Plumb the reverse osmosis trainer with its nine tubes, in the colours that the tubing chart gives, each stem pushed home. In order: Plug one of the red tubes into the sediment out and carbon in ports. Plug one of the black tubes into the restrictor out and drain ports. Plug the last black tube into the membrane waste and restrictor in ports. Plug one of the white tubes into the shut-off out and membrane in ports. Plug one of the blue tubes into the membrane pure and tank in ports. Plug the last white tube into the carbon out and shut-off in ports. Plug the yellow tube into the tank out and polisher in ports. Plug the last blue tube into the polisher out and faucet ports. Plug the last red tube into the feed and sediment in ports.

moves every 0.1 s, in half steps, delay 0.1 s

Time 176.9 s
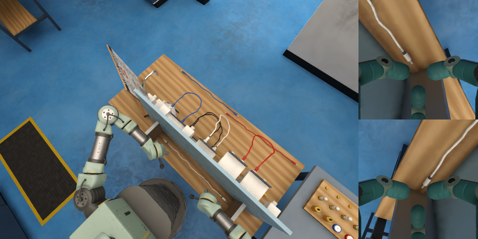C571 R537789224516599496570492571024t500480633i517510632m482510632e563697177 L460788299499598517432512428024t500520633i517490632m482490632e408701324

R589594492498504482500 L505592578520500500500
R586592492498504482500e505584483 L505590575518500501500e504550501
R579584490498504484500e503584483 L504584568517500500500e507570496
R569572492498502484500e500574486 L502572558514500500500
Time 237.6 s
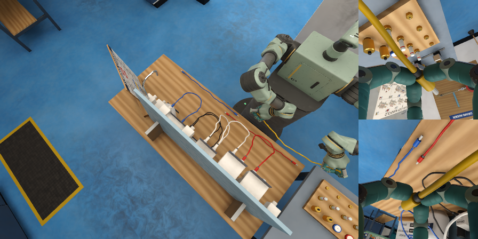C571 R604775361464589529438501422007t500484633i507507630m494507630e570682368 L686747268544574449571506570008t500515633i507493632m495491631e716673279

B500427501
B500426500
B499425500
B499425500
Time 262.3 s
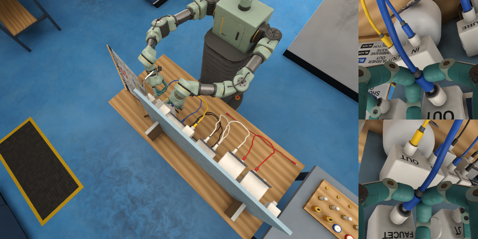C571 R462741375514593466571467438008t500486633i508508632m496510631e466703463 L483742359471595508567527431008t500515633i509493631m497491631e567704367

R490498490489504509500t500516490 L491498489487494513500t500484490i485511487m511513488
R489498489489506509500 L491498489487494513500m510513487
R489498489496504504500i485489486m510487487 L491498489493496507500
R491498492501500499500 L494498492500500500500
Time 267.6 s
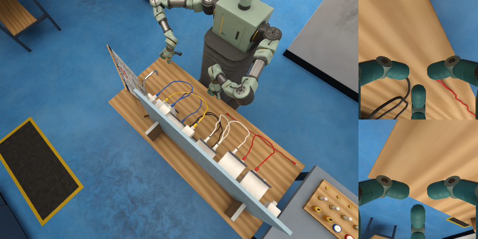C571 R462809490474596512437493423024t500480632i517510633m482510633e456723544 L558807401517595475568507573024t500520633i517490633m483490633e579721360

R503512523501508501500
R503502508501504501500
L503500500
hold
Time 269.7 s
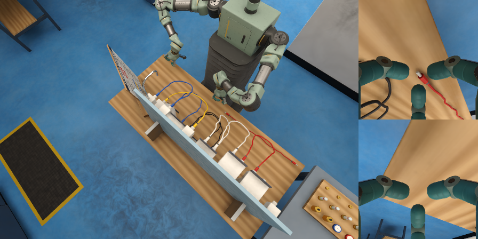C571 R474810482474595514434493425024t500480632i517510633m482510633e468724533 L570811390518595476565507576024t500520633i517490633m483490633e592724349

R501498501 B500550500
B500556500
B501560500
B501564500
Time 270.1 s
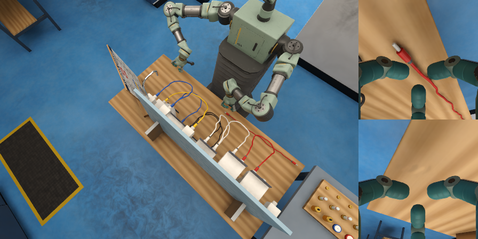C571 R490810466474595514434493425024t500480632i517510633m482510633e485724517 L587810375518595476565507576024t500520633i517490633m483490633e608724333

B501568500
B501571500
B501572500
B500573500
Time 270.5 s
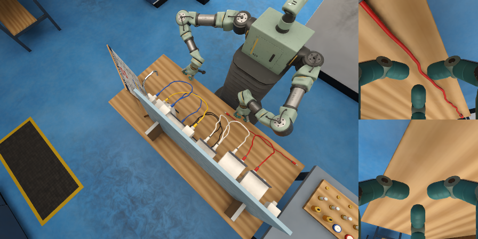C571 R512810445474595514434493425024t500480632i517510633m482510633e506724497 L608811354518595476565507576024t500520633i517490633m483490633e629724313

B501575500
B501575500
B501574500
B501573500
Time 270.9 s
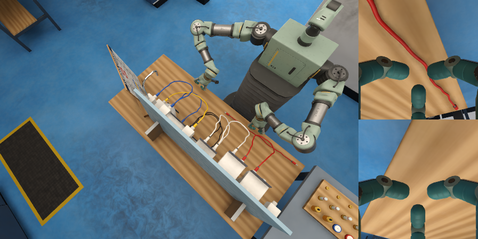C571 R535810424474595514434493425024t500480632i517510633m482510633e529724475 L631811332518595476565507576024t500520633i517490633m483490633e652724291

B501572500
B501569500
B500566500
B500562500
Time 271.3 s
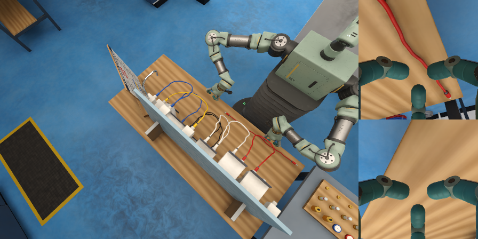C571 R556810403474595515434493425024t500480632i517510633m482510633e551724455 L653811312518595476565507576024t500520633i517490633m483490633e673724271

B501558500
B501553500
B501548500
B500542500
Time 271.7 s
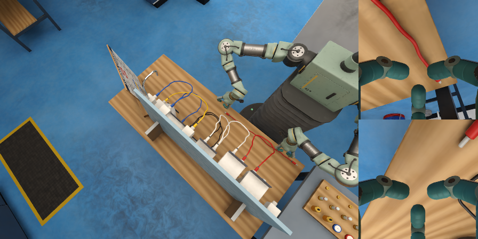C571 R573810387473595515434493425024t500480632i517510633m482510633e568724439 L670811296518595476565507576024t500520633i517490633m483490633e690724255

B500536500
B500530500
B501523500
B500516500
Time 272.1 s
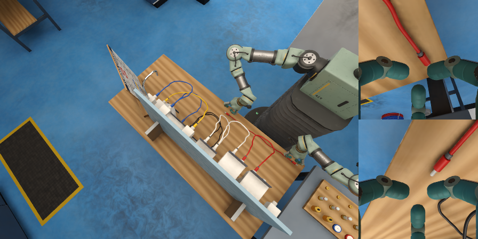C571 R583810378473595515434493425024t500480632i517510633m482510633e577724430 L679811287518595476565507576024t500520633i517490633m483490633e699724246

B500509500
hold
hold
hold
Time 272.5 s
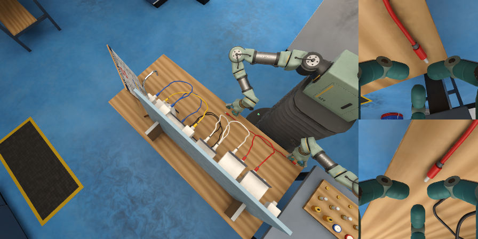C571 R584810377474595514434493425024t500480632i517510633m482510633e579724428 L681811285518595476565507576024t500520633i517490633m483490633e701724244

hold
L504498499
hold
hold
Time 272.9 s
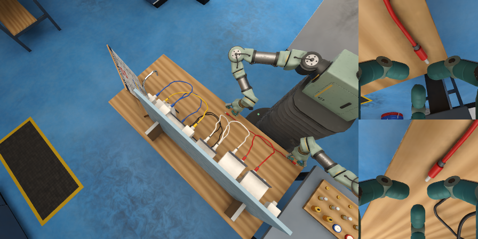C571 R584810377474595514434493425024t500480632i517510633m482510633e579724428 L681811285518595476565507576024t500520633i517490633m483490633e701724244

hold
hold
R491520486 L507522490
R484544471500498500500 L514548480
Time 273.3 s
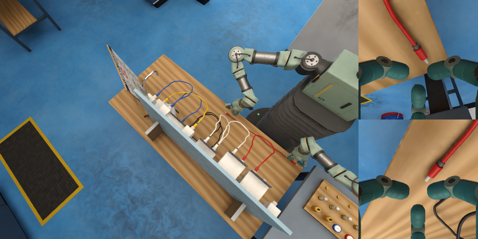C571 R583811377474595514434493425024t500480632i517510633m482510633e579724428 L680811285518595476565507576024t500520633i517490633m483490633e701724244

R478568462 L518572476500502500500
R480576464 L515578479
R485568475 L511568486
R494552489 L507552493
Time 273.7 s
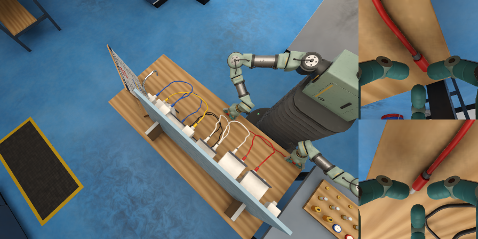C571 R580822371474595515434494425024t500480632i517510633m482510633e578730421 L682822281518595476565507575024t500520633i517490633m483490633e706733244

R500532497 L504530499
hold
hold
hold
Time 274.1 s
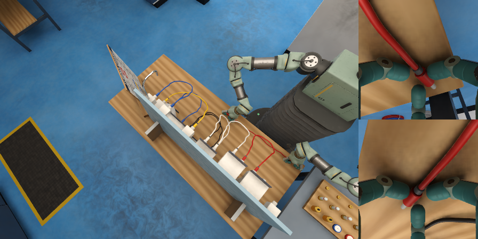C571 R579826370474595514434493425023t500480632i516510631m482510633e578733419 L682826281517595475566507575023t500520633i516490632m483490633e707736245

Ri502500502
Li502501502
Ri503500503
Ri504501503 Li503500502
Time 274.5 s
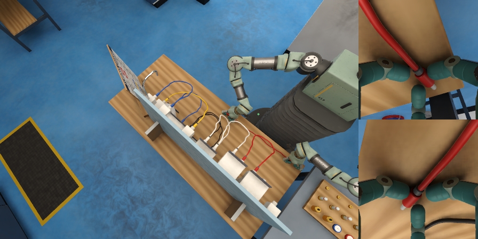C571 R579826370474596514435493425023t500480632i515509631m482510633e578733419 L682826281517595476566507575023t500520633i516490631m483490633e707736245

hold
Rt500505500i498498502m505498499 Lt500495500i498502502m505502500
Rm505498500 Li497502501
Rm505498500 Lt500495500m505503499
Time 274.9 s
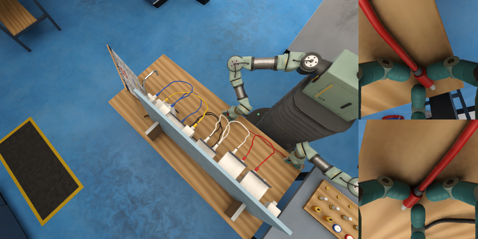C571 R579826370474596513434493425018t500483633i514508631m485509633e578733420 L682826281517595476566507575018t500517633i514491632m486491633e707736245

Rt500499500i502500501m500499500 Lt500501500i500501501m500501499
Rt500504497i496497497m506495495 Lt500496497i496504497m506505495
Rt500509494i490493493m512492490 Lt500491494i490507493m513508490
Rt500513491i485491489m516490486 Lt500486491i485509488m517511486
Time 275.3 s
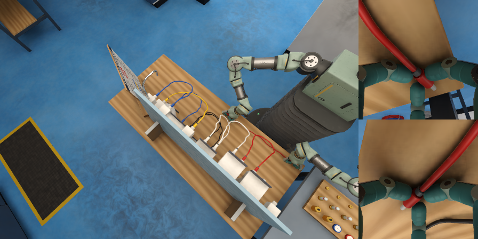C571 R579826370474596514434493425013t500484632i510507630m489509631e578733419 L683826281518595476566507575013t500516632i510493630m490492631e707737245

Rt500513492i487491490 Li487509489m515511487
Rt500513492m511490490 Lt500490495i492507494m507509494
hold
R501494501t500513493 L503494500
